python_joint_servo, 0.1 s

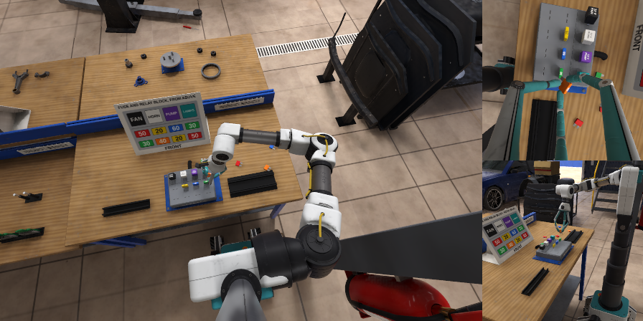R joints 69 30 -82 105 -105 75 -85, 424 64 126, 3 29 -96, 93 -35 -8, 20, tips 0 -11 196, 18 4 198, -19 4 198. Torso joints 492. Base. Camera 36 -20 1134, 40 -7 -91, -18 -98 0
arm.servo_j([1.207, 0.525, -1.438, 1.841, -1.838, 1.312, -1.490])
arm.gripper.move(0.020)
arm.move_thumb(0.000, -0.011, 0.196)
arm.move_index(0.018, 0.004, 0.198)
arm.move_middle(-0.019, 0.004, 0.198)
torso.move(0.492)
base.move(0.000, 0.000, 0.000)

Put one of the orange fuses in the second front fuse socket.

arm.servo_j([1.272, 0.275, -1.565, 2.003, -2.216, 1.493, -1.206])
arm.gripper.move(0.005)
arm.move_index(0.004, 0.002, 0.195)
arm.move_middle(-0.004, 0.002, 0.194)
torso.move(0.495)
